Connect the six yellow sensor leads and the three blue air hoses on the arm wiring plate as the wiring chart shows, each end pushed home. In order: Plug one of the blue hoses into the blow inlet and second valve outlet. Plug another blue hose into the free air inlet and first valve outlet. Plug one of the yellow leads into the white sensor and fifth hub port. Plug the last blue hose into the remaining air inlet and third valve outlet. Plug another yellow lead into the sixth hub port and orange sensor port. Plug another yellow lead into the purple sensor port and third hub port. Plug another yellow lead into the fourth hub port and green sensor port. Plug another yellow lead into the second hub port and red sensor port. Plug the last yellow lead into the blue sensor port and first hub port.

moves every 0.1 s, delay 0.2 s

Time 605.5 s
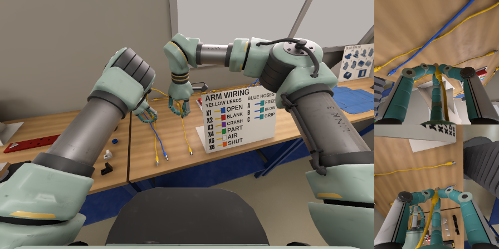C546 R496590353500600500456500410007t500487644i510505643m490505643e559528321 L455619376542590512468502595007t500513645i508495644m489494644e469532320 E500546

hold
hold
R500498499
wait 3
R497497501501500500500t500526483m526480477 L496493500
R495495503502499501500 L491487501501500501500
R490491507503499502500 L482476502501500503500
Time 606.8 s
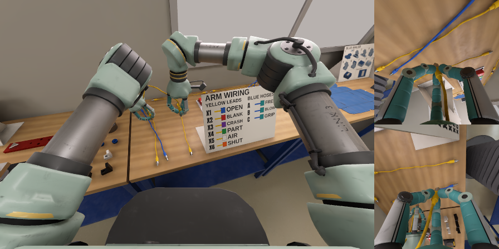C546 R493587356498600503457502410007t500487644i510505643m490505643e555527321 L449613377539591513468500595007t500513645i508495644m489494644e466528319 E500546

R473478521507498506500 L453440507502500508500
R473478521507498506500 L452439507503500508500
R474479520507498506500 L453439507503500508500
R475480518507498506500 L457444507502500507500
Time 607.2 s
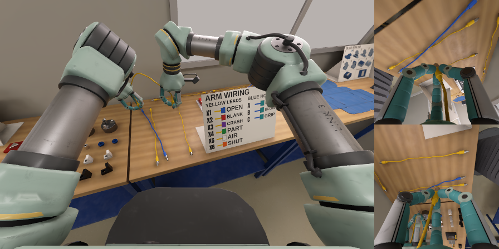C546 R484581363492599509459505409007t500487644i510505643m490505643e548526320 L435595380532593515468496595007t500514645i509495644m489494644e458519317 E500546

R478482516506498505500 L462450506502500506500
R483486513505498504500 L470461504501500505500
R489490509504499503500 L479471502501500504500
R494493505 L488483500
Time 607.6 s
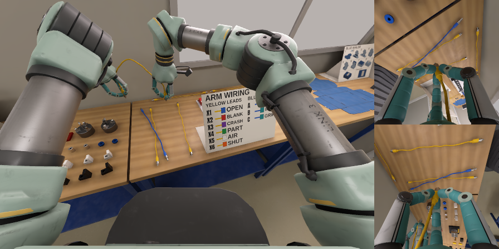C546 R476575369486598515461509408007t500487644i510505643m490505643e541525319 L421579383525595517469491595007t500514645i509495644m489494644e448514316 E500546

R498496501 L496490500
L500495499
hold
hold
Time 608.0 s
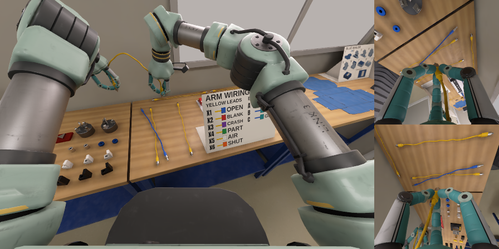C546 R474574372484597518461511408007t500487644i510505643m490505643e539525318 L417573383523596517469490595007t500514645i509495644m489494644e446513315 E500546

hold
hold
R502499498
L502498497
R503499498
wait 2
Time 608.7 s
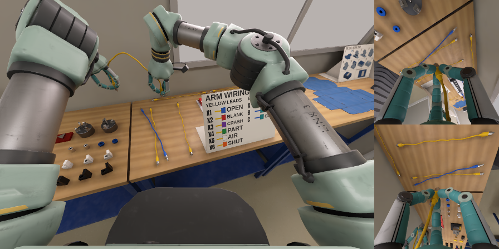C546 R474574371484597518461511409007t500487644i510505643m490505643e539525318 L417573383523596517469490595007t500514645i509495644m489494644e446513315 E500546

hold
hold
B502497499
B507491496
B512484493
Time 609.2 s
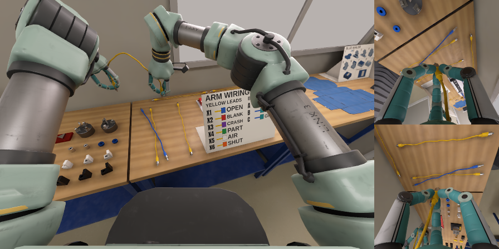C546 R474574371484597518461511409007t500487644i510505643m490505643e540525318 L417573383523596517469490595007t500514645i509495644m489494644e446513316 E500546

B516478490
R506500501 B521472487
B526466485
B529460482
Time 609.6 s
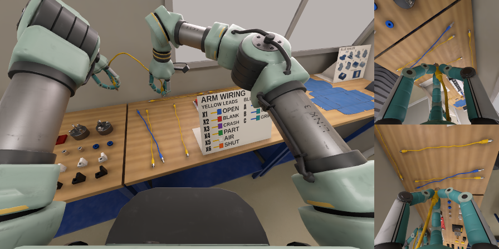C546 R475574372484597518461511409007t500487644i510505643m490505643e541525319 L418573384523596518469490595007t500514645i509495644m489494644e447513316 E500546

B532456480
Lt499481489i482512486m520516483 B536452478
B539448476
B540444475
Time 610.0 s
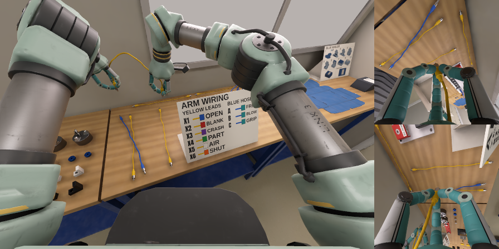C546 R474574372484597518461511409007t500487644i510505643m490505643e544525320 L417573383523596517469490595007t500514645i509495644m489494644e450513318 E500546

Rt500526482i472481473m526481477 B542442474
B543440473
B544439472
B543439473
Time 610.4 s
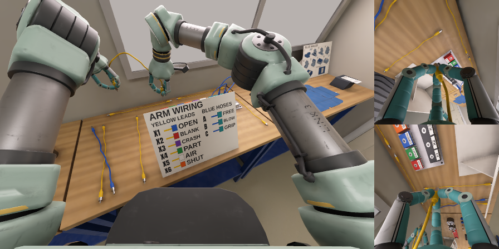C546 R474574371484597518461511409007t500487644i510505643m490505643e545525320 L417573383523596517469490595007t500514645i509495644m489494644e451513318 E500546

B543440473
B542442474
B541444474
B539447476
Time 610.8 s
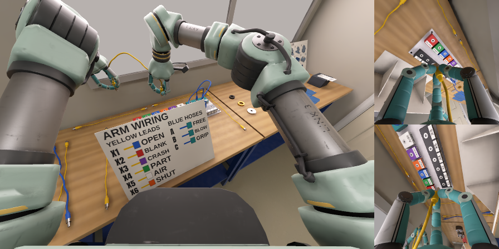C546 R474574371484597518461510409007t500487644i510505643m490505643e543524320 L417573383523596517469490595007t500514645i509495644m489494644e450513318 E500546

B536450478
B533455480
B530460481
B526465484
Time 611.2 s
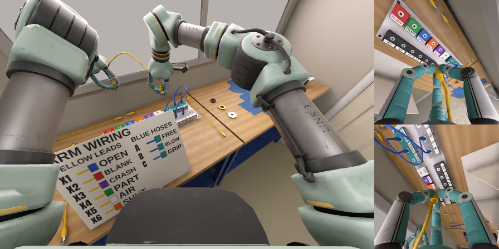C546 R474574371484597518461510408007t500487644i510505643m490505643e539524317 L417573383522596517469490595007t500514645i509495644m489494644e445513314 E500546

B522470487
B517476489
Lt499481488 B513483492
B508490495
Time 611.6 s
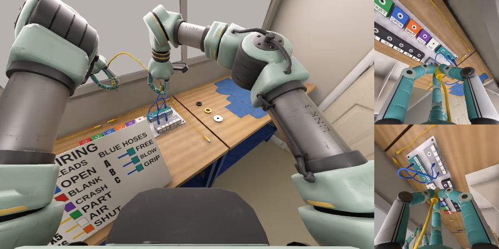C546 R473574371484597518461510408007t500487644i510505643m490505643e540524318 L417573383522596517469490595007t500514645i509495644m489494644e447513315 E500546

L498499497
hold
hold
hold
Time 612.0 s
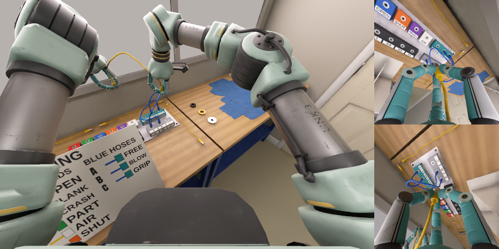C546 R473574371484597518461510408007t500487644i510505643m490505643e539524317 L417573383522596517469490595007t500514644i509495644m489494644e445513314 E500546

hold
hold
hold
hold
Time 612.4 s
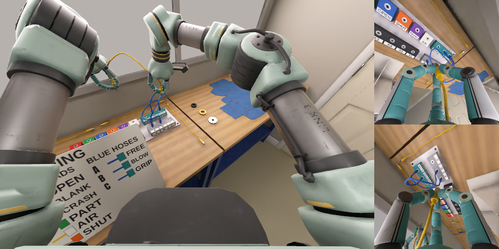C546 R474574371484597518461511408007t500487644i510505643m490505643e540525318 L417573383523596517469490595007t500514644i509495644m489494644e446513316 E500546

hold
Lt499480489i483512487
Lt499480489
Lt499480489
